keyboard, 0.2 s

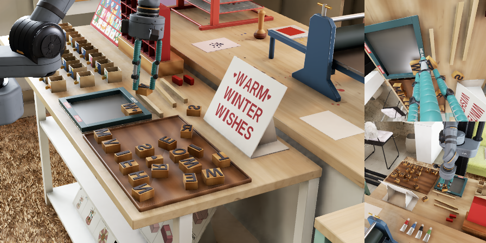R -110 685 1638, -9 98 -16, 49 19 85, 47. Base. Camera 766, 1 44 90, 100 -1 0

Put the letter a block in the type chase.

> a16 s6 q19 x5
